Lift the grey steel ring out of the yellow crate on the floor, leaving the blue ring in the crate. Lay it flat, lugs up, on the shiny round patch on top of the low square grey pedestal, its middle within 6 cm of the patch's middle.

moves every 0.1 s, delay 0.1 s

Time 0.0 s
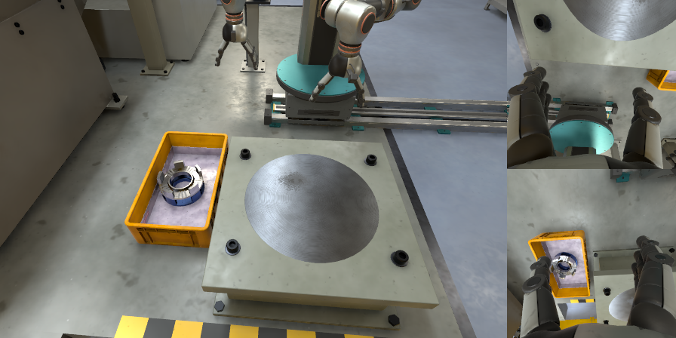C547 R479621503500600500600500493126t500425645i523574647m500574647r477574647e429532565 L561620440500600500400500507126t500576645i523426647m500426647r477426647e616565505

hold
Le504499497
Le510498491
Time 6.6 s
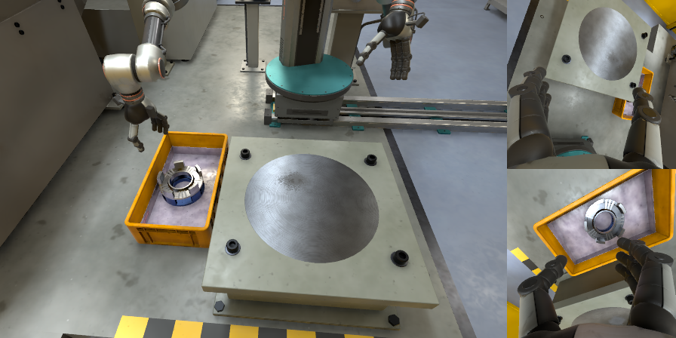C547 R412642418501600503541496591077t500452645i523546647m500546647r477546647e430558496 L589597442475581447408463487126t500576645i523426647m500426647r477426647e636605528

R500520500e500519499 L500519500e501520500
R500519500e500519500 L500519500e500520500
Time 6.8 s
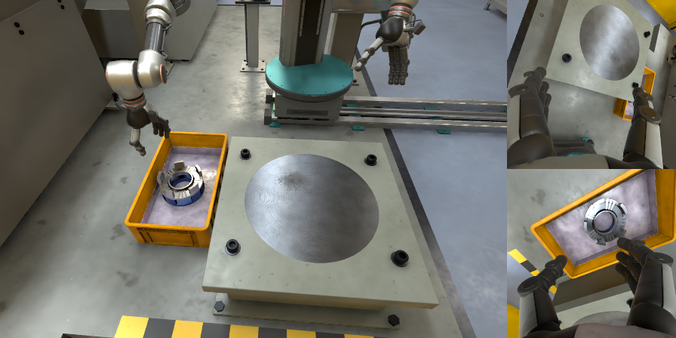C547 R412647418501600503541496591077t500452645i523546647m500546647r477546647e430562496 L589602442475581447408463487126t500576645i523426647m500426647r477426647e636610528

R500519500e500520500 L500519500e500520501
R500519500e500519500 L500519500e501520501
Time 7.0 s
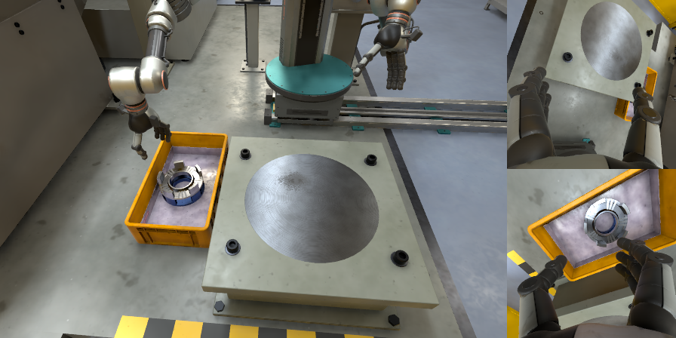C547 R412651418501600503541496591077t500452645i523546647m500546647r477546647e430566496 L589606442475581447408463487126t500576645i523426647m500426647r477426647e636614528

R500519500e500519500 L500520500e501520501
R500519500e500519500 L500519500e500520501
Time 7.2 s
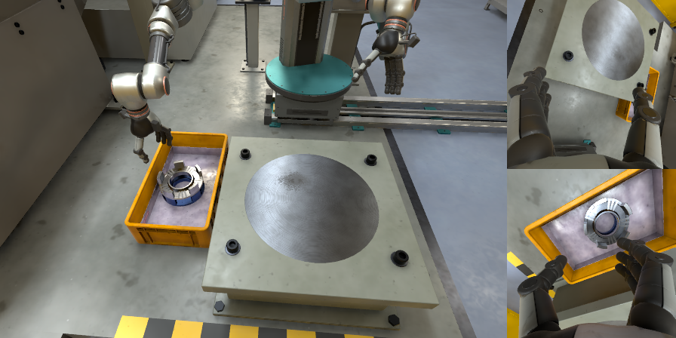C547 R412655418501600503541496591077t500452645i523546647m500546647r477546647e430570496 L589610442475581447408463487126t500576645i523426647m500426647r477426647e636618528

R500519500e500519500 L500519500e500520500
R500519500e500519500 L500519500e500520500
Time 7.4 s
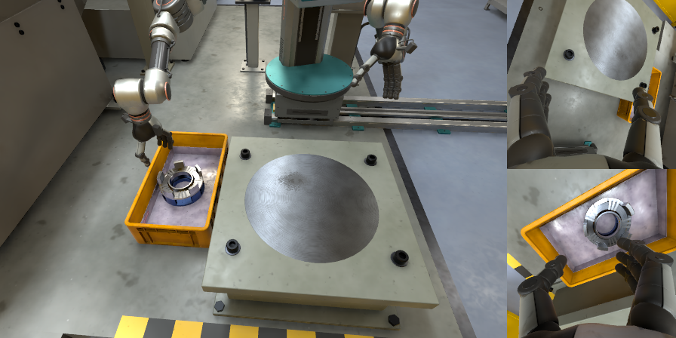C547 R412659418501600503541496591077t500452645i523546647m500546647r477546647e430575496 L589614442475581447408463487126t500576645i523426647m500426647r477426647e636622528

R500518500e500519500 L500518500e500520500
R500520500e500520500 L500519500e500520501
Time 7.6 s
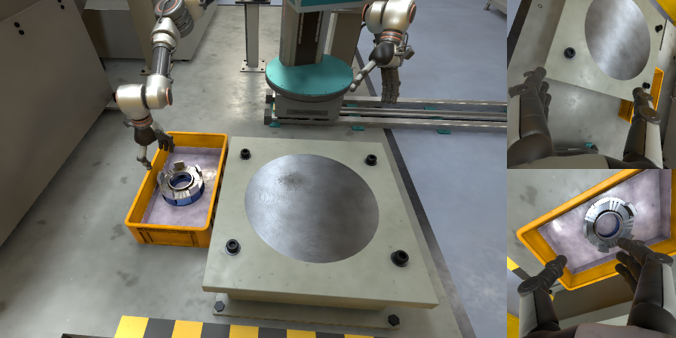C547 R412663418501600503541496591077t500452645i523546647m500546647r477546647e430579496 L589618442475581447408463487126t500576645i523426647m500426647r477426647e636627528

R500520500e500519500 L500519500e501520500
R500519500e500519500 L500520500e501520500
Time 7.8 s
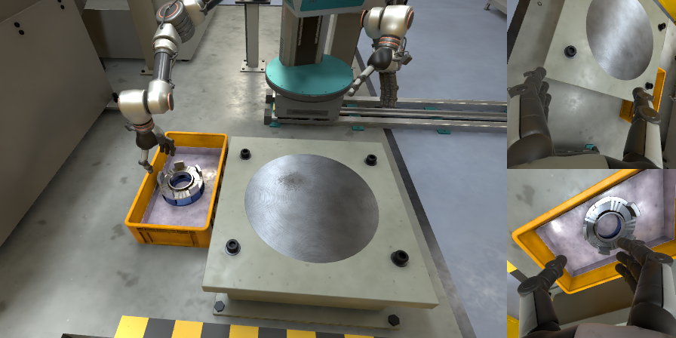C547 R412668418501600503541496591077t500452645i523546647m500546647r477546647e430583496 L589623442475581447408463487126t500576645i523426647m500426647r477426647e636631528

R500519500e500520500 L500520500e500520500
R500520500e500520500 L500519500e500520500
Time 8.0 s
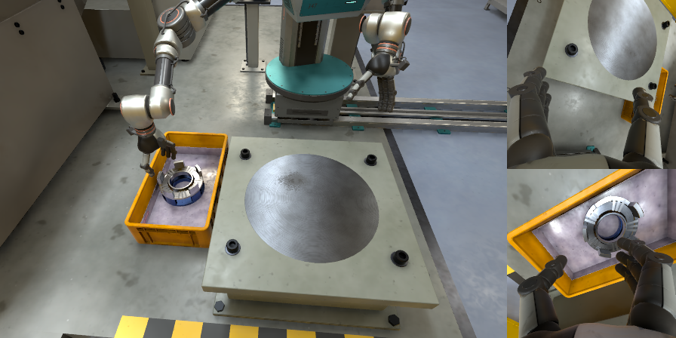C547 R412672418501600503541496591077t500452645i523546647m500546647r477546647e430587496 L589627442475581447408463487126t500576645i523426647m500426647r477426647e636635528

R500520500e500520500 L500520500e500520501
R500518500e500519500 L500519500e500520500
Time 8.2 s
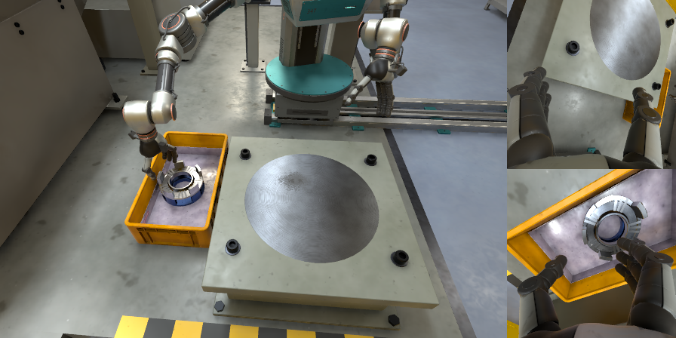C547 R412676418501600503541496591077t500452645i523546647m500546647r477546647e430592496 L589631442475581447408463487126t500576645i523426647m500426647r477426647e636639528

R500520500e500520500 L500520500e500520500
R500520500e500520500 L500520500e500520500
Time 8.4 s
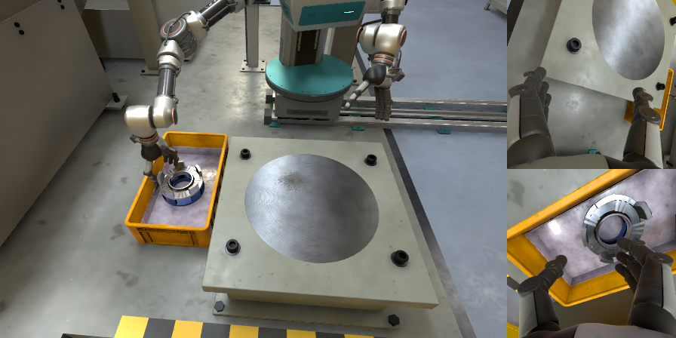C547 R412680418501600503541496591077t500452645i523546647m500546647r477546647e430596496 L589635442475581447408463487126t500576645i523426647m500426647r477426647e636644528

R500520500e500520500 L500520500e500520501
R500519500e500519500 L500519500e500520500
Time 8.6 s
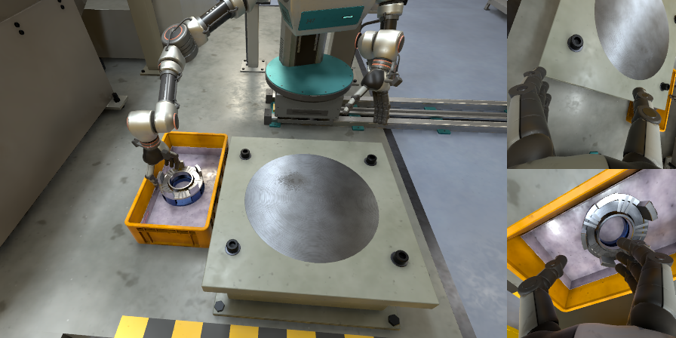C547 R412685418501600503541496591077t500452645i523546647m500546647r477546647e430600496 L589640442475581447408463487126t500576645i523426647m500426647r477426647e636648528

R500518500e499518500 L500517500e500520499
R500514500e498517501 L500514500e500519497
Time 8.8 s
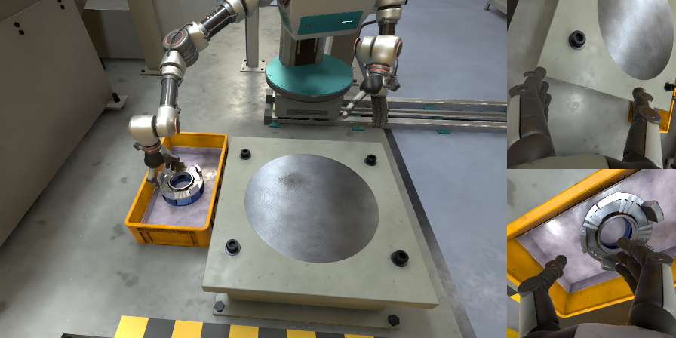C547 R412689418501600503541496591077t500452645i523546647m500546647r477546647e430605496 L589644442475581447408463487126t500576645i523426647m500426647r477426647e636652528

R500510500e498513501 L500511500e500515497
R500508500e499508500 L500507500e500509499
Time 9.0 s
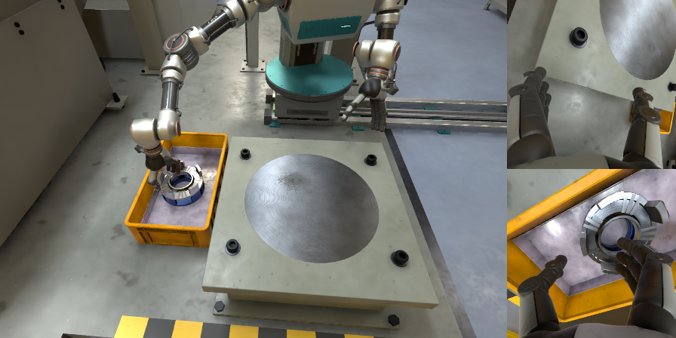C547 R412692418501600503541496591077t500452645i523546647m500546647r477546647e430608496 L589647442475581447408463487126t500576645i523426647m500426647r477426647e636656528

L500503500
hold
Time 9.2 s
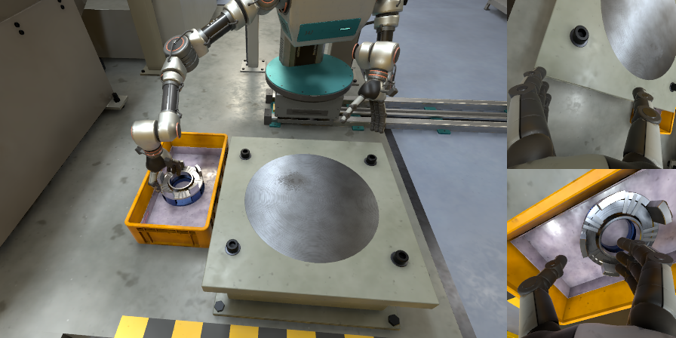C547 R412693418501600503541496591077t500452645i523546647m500546647r477546647e429610496 L589648442475581447408463487126t500576645i523426647m500426647r477426647e635659527

hold
R500501500
hold
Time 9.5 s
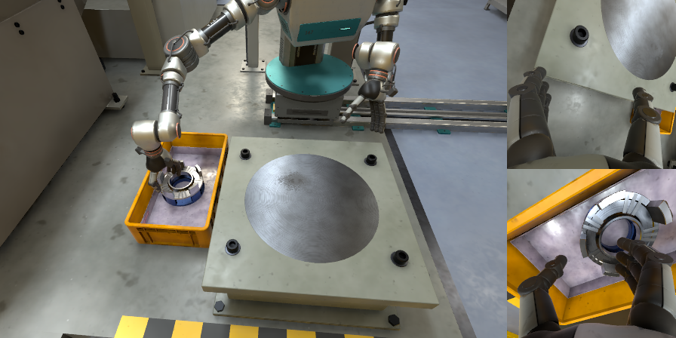C547 R412693418501600503541496591077t500452645i523546647m500546647r477546647e430610496 L589648442475581447408463487126t500576645i523426647m500426647r477426647e635659527

Rt500501500i500499500m500499500r500499500
R501510501501499499500t500505500i500495500m500495500r500495500
R502524502502499499500
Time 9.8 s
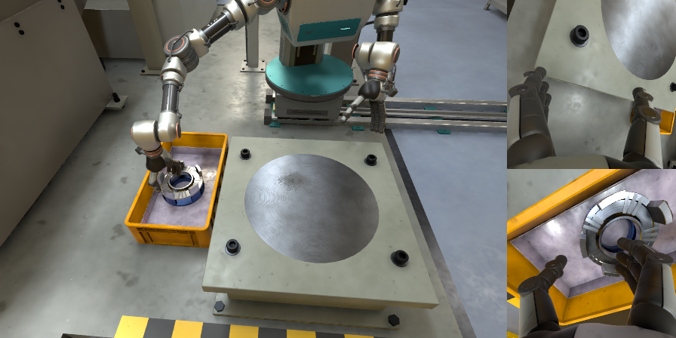C547 R412693418501600503541496591077t500452645i523546647m500546647r477546647e430610496 L589648442475581447408463487126t500576645i523426647m500426647r477426647e635659527

R502534501i500495500m500495500r500495500
R501536500t500504500i500496500m500496500r500496500
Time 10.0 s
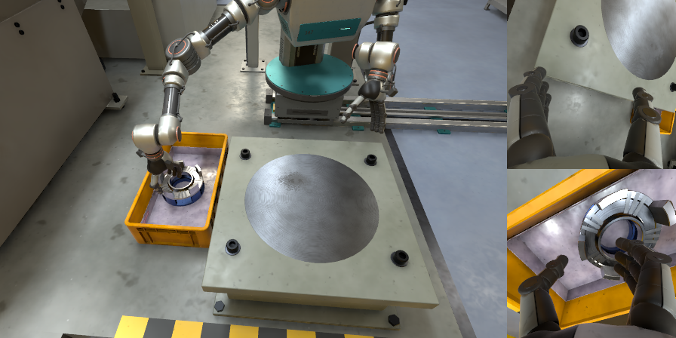C547 R413698418503600505540495591071t500455645i523543647m500543647r477543647e432613494 L589648442475581447408463487126t500576645i523426647m500426647r477426647e635659527

R501531500t500500499i500499500m500499500r500499500
R500524500t500507499i500496500m500496500r500496500
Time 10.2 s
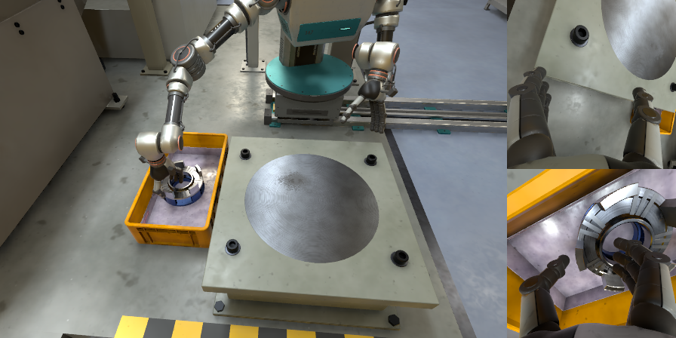C547 R413706418503600505540494591067t500456645i523541647m500541647r477541647e436618492 L589648442475581447408463487126t500576645i523426647m500426647r477426647e635659527

R499514500t500502500i500499500m500499500r500499500
R500505500t500505500i500497500m500497500r500497500
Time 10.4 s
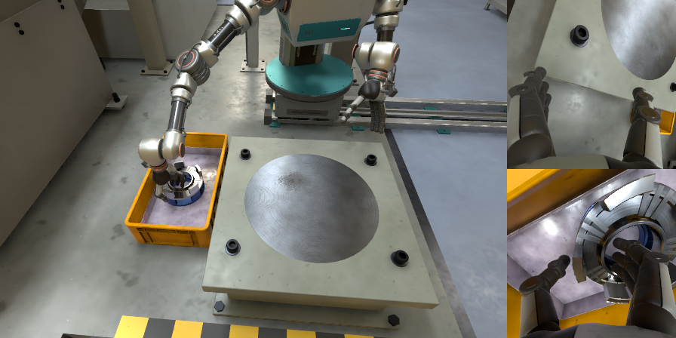C547 R413711418503600505540494591065t500457645i523540647m500540647r477540647e440620489 L589648442475581447408463487126t500576645i523426647m500426647r477426647e635659527

Rt500500501i500499500m500499500r500499500
Ri500500501m500500501r500500501
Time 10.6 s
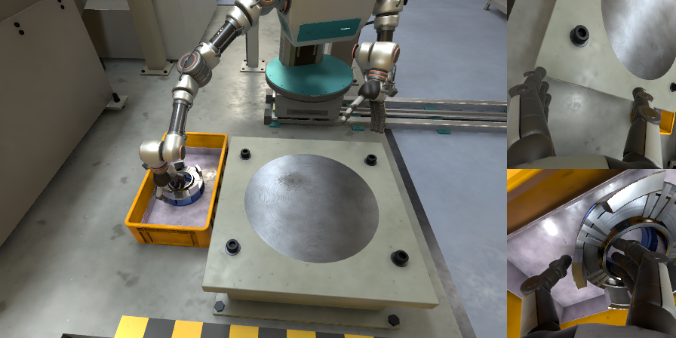C547 R413713418502600505540494591061t500460645i523539647m500539647r477539647e441621489 L589648442475581447408463487126t500576645i523426647m500426647r477426647e635659527

Rt500501500i500499500m500499500r500499500
R500501500t500505500i500495500m500495500r500495500
hold
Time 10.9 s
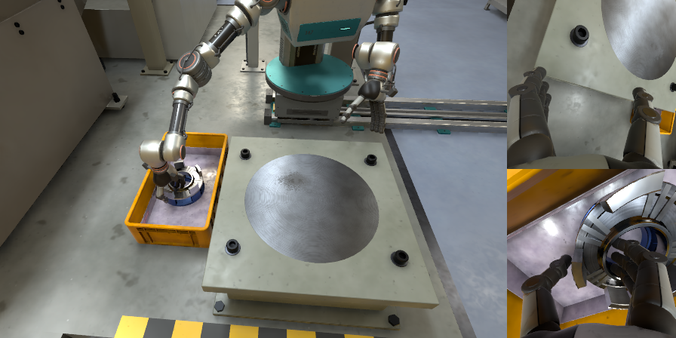C547 R413713418502600505540494591061t500460645i523538647m500538647r477538647e440621489 L589648442475581447408463487126t500576645i523426647m500426647r477426647e635659527

R500501500t500505500i500495500m500495500r500495500
Rt500505500i500499500m500495500r500501500
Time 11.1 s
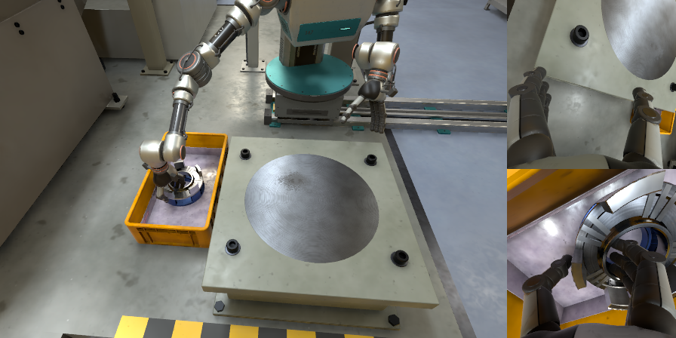C547 R413713418502600505540494591055t500463645i523536647m500535647r477536647e441621489 L589648442475581447408463487126t500576645i523426647m500426647r477426647e635659527

Rt500506500i500500499m500495500r500501500
R500500500499500500500i500501500m500495500
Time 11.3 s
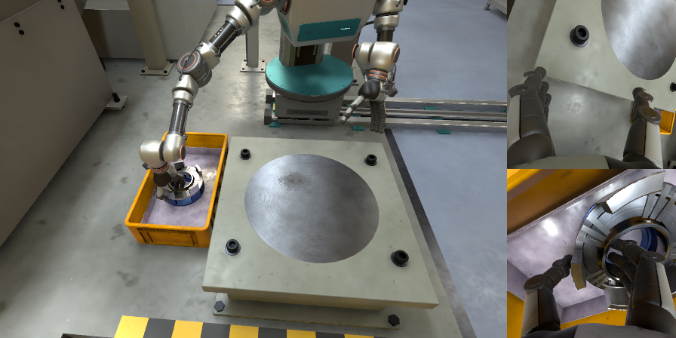C547 R413713418502600505540494591050t500465645i523535647m500533647r477535647e441621489 L589648442475581447408463487126t500576645i523426647m500426647r477426647e635659527

Rt500501500m500495500
R500500500499500500500m500495500
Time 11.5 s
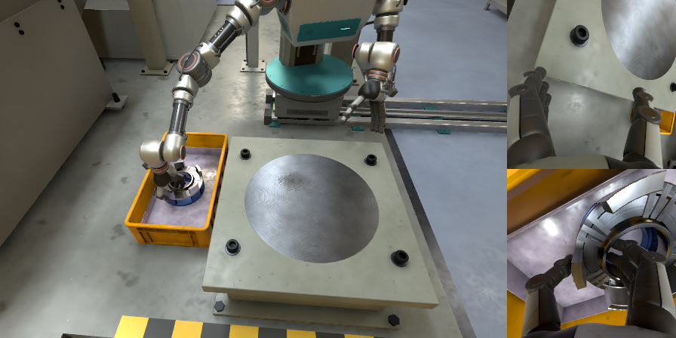C547 R413713418502600505540495591045t500467645i523536646m500530647r477537647e440621489 L589648442475581447408463487126t500576645i523426647m500426647r477426647e635659527

Rm500495500
R500500500499500501500t500509498i500496499m500496499r500496499
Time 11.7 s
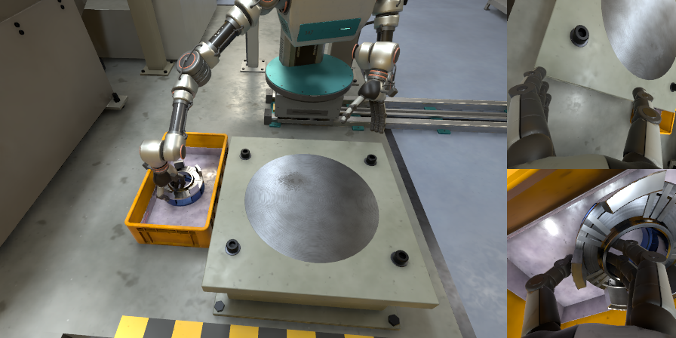C547 R413713418502600504540495591044t500467646i523536647m500528647r477537647e440621490 L589648442475581447408463487126t500576645i523426647m500426647r477426647e635659527

R500499500498500501500t500520494i500490498m500491497r500490498
R500496501497500501500t500530489i500485497m500486495r500485497
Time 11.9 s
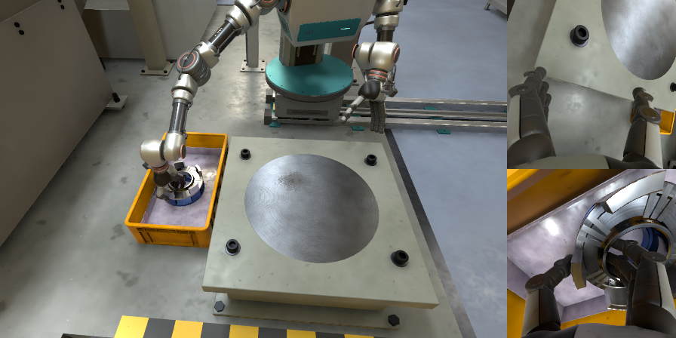C547 R413713418502600503540496591043t500467645i523536647m500527647r477536647e439621491 L589648442475581447408463487126t500576645i523426647m500426647r477426647e635659527

R500493501495500502500t500530488i500485497m500485495r500485497
R500488502493500504500t500531489m500485496r500485498
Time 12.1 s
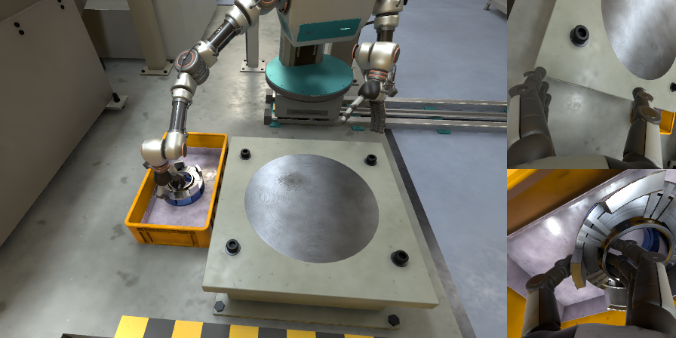C547 R413713418501600501540498591041t500468645i523534646m500526646r477535646e437621493 L589648442475581447408463487126t500576645i523426647m500426647r477426647e635659527

R501483503491500505500t500530489i500485498m500484496
R501479504489500505500i500485497r500485497 L500500500
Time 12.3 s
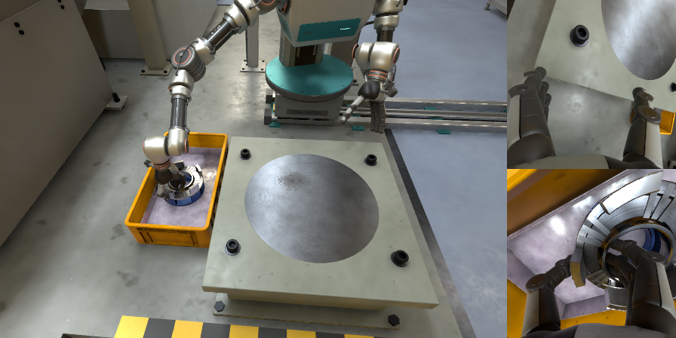C547 R413712419498600497541504591040t500469645i523534646m500526646r477534646e433619497 L589648442475581447408463487126t500576645i523426647m500426647r477426647e635659527

R502474506487500506500t500529489
R503472508485500507500
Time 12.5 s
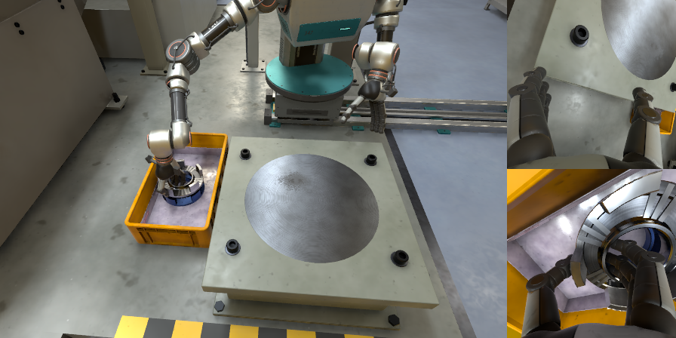C547 R413708419494599489540513591039t500470645i523534647m500527647r477535647e428614503 L589648442475581447408463487126t500576645i523426647m500426647r477426647e635659527

R504472510483500507500
R505474511483499507500
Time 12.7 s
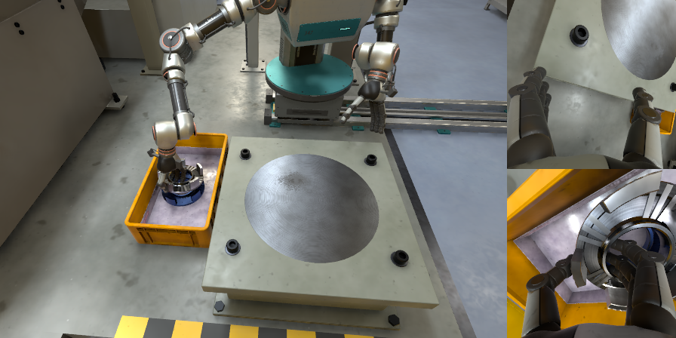C547 R414703421489597478540525588039t500470645i523534647m500527647r477535647e421606510 L589648442475581447408463487126t500576645i523426647m500426647r477426647e635659527

R506474511483499508500
R507476512483499508500t500527490i500483497m500482495r500483497
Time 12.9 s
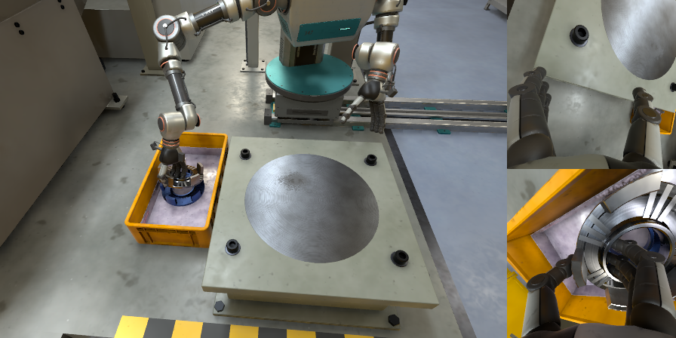C547 R414699423483593466538538584039t500471644i523535647m500528647r477535647e417596514 L589648442475581447408463487126t500576645i523426647m500426647r477426647e635659527

R508477513484499507500
R509480515485499506500
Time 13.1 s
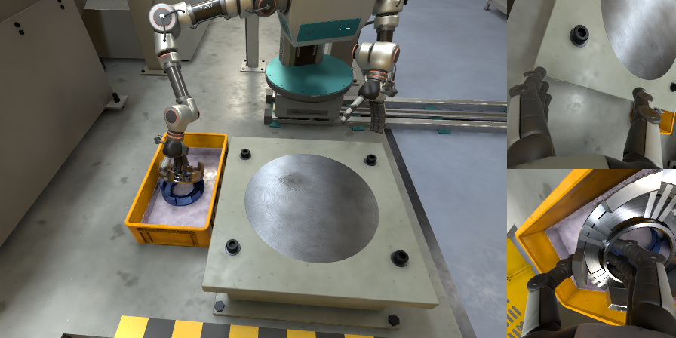C547 R416694426478586454535551579039t500471644i523536647m500528647r477536647e415587515 L589648442475581447408463487126t500576645i523426647m500426647r477426647e635659527

R509480516484498507500i500481496m500480494r500481496
R509478517483499508500
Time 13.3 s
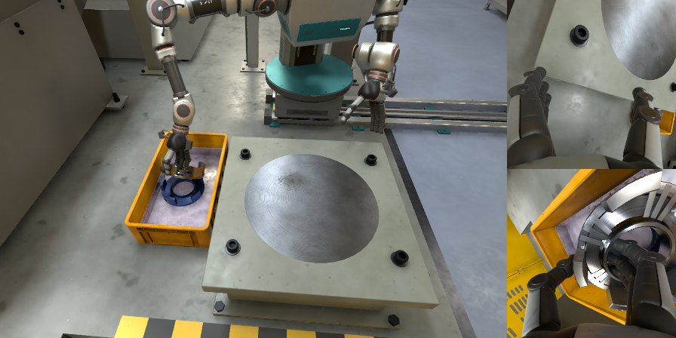C547 R418691429474579445533561572039t500472644i523536647m500529648r477537647e415580513 L589648442475581447408463487126t500576645i523426647m500426647r477426647e635659527

R508474517482499508500
R508469517482499508500
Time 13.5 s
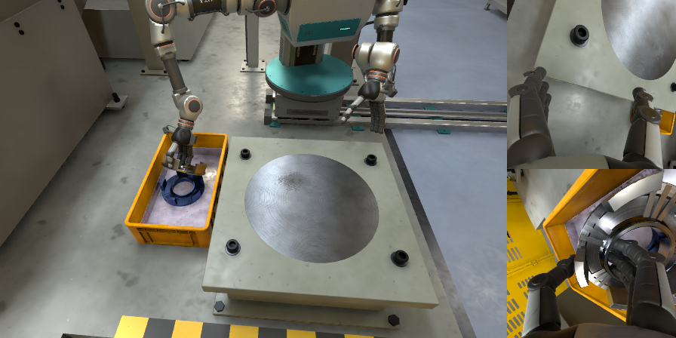C547 R420688433470570435528571564039t500473644i523537647m500530648r477537647e416576512 L589648442475581447408463487126t500576645i523426647m500426647r477426647e635659527

R509461516484500507500t500523492i500478495m500477493r500478496
R509449515485500507500
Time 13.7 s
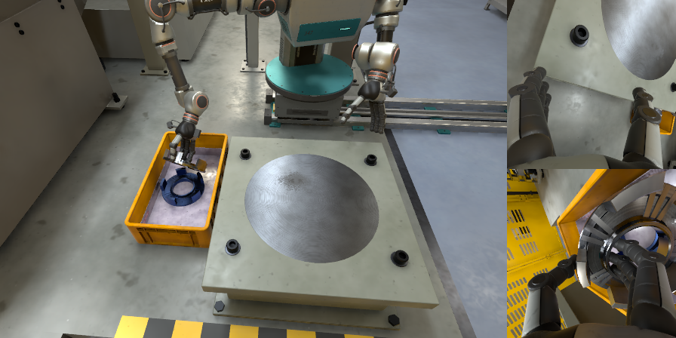C547 R421683438467559426524581554039t500475643i523538648m500531648r477539647e416574512 L589648442475581447408463487126t500576645i523426647m500426647r477426647e635659527

R507442511489502506500
R505439506493506504500
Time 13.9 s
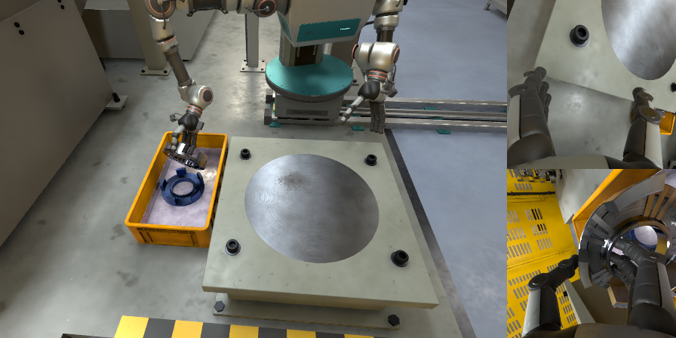C547 R423673441464549420520587544039t500475643i523539648m500532648r477540648e416569511 L589648442475581447408463487126t500576645i523426647m500426647r477426647e635659527

R503439500497510502500e517446487
R502440496499514501500e519446490
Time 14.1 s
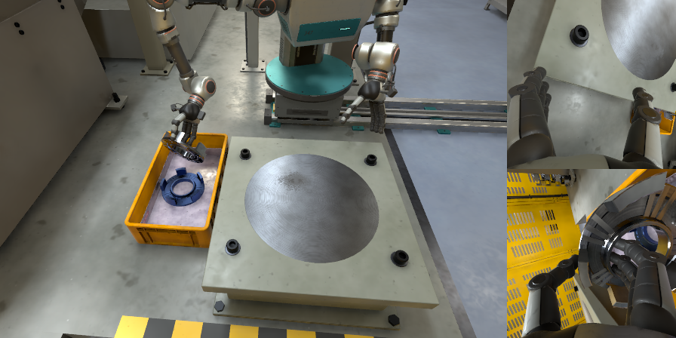C547 R424662443460543419519590539039t500475643i523539648m500532648r477540648e418560508 L589648442475581447408463487126t500576645i523426647m500426647r477426647e635659527

R503443494499517500500t500523491i500479496m500478494r500479496e518452495
R504448493499518500500
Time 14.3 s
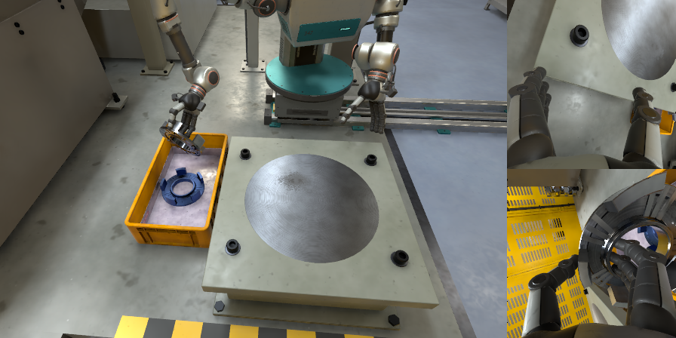C547 R424650442451542423522591536039t500475643i523539648m500532648r477540648e422549506 L589649442475581447408463487126t500576645i523426647m500426647r477426647e635659527

R506454492500519500500
R508458491500519500500
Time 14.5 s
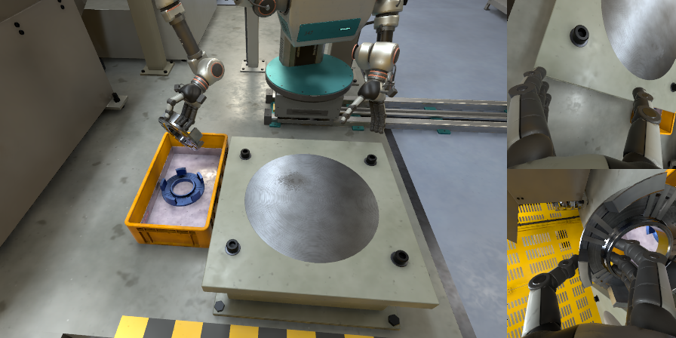C547 R425640441442542430527591532039t500476643i523540648m500533648r477540648e425542506 L589648442475581447408463487126t500576645i523426647m500426647r477426647e635659527

R510462491500519500500
R511464490500519500500
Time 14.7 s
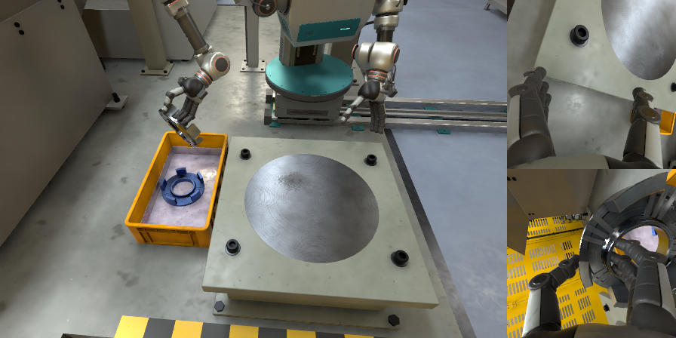C547 R426633440432542440531591528039t500476643i523540648m500533648r477541648e427539505 L589648442475581447408463487126t500576645i523426647m500426647r477426647e635659527

R512467489499518500500
R513467488499517500500
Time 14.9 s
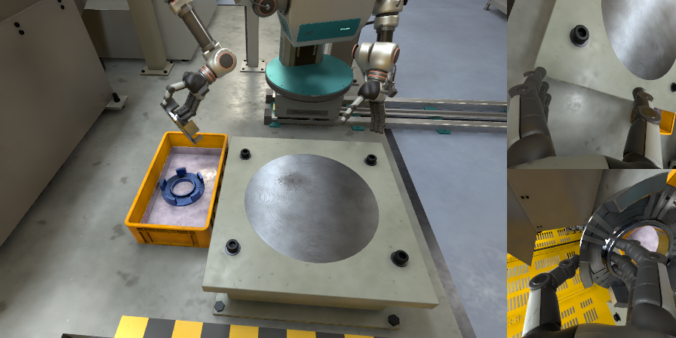C547 R428627438424542450535591524039t500477643i523540648m500533648r477541648e427539504 L589648442475581447408463486126t500576645i523426647m500426647r477426647e635659527

R513471489500516500500
R512474490500514500500
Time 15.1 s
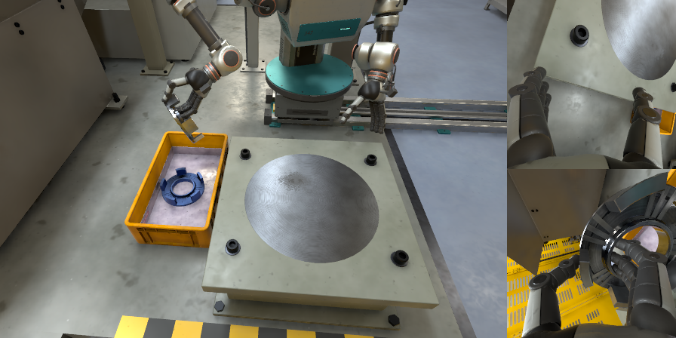C547 R430621436418542460538591519039t500477643i523540648m500533648r477541648e428540501 L589648442475581447408463486126t500576645i523426647m500426647r477426647e635659527

R509480493499509500500
hold
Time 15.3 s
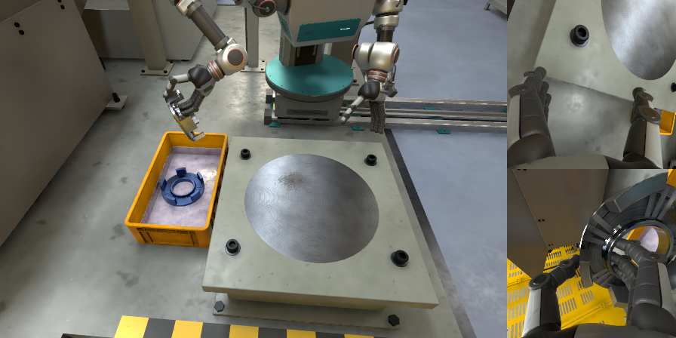C547 R432617434414542470539591515039t500477643i523541648m500533648r477541648e431540496 L589649442475581447408463486126t500576645i523426647m500426647r477426647e635659527

hold
R502494500500500499500
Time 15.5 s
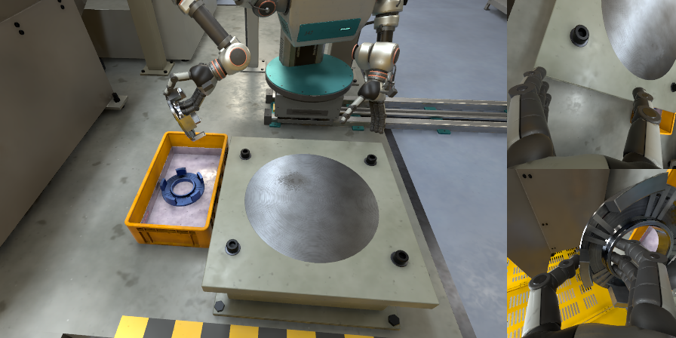C547 R433615434413541472539591513039t500477643i523541648m500533648r477541648e432540495 L589648442475581447408463486126t500576645i523426647m500426647r477426647e635659527

hold
R502494500
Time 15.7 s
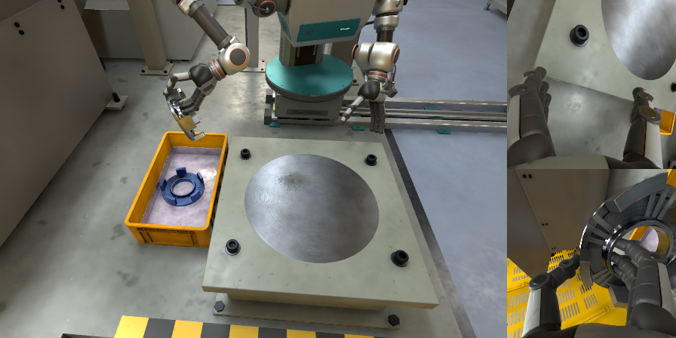C547 R433615434413541472539591513039t500477643i523541648m500533648r477541648e432540495 L589648442475581447408463487126t500576645i523426647m500426647r477426647e635659527

B500501503
B501505513
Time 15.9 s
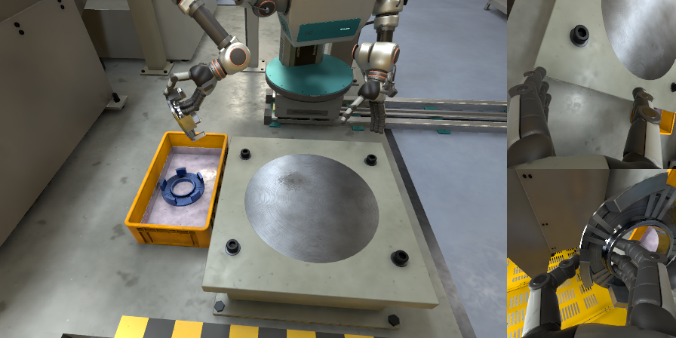C547 R433615433413541472539591513039t500477643i523541648m500533648r477541648e432540495 L589648442475581447408463487126t500576645i523426647m500426647r477426647e635659527

B503510528
B505514542
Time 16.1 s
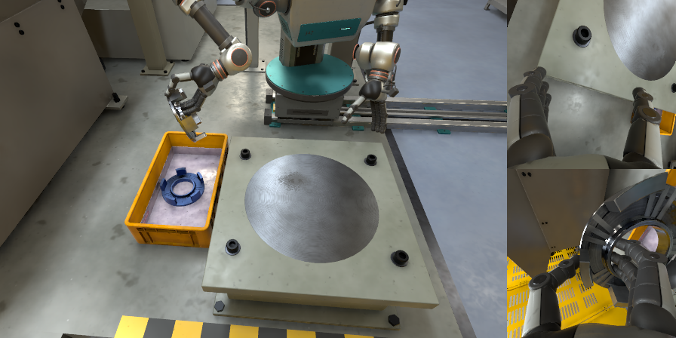C547 R436615432414541471539591514039t500477643i523541648m500533648r477541648e434540493 L592648443476581447408463485126t500576645i523426647m500426647r477426647e637659528

R503494500 B507518554
B509521563
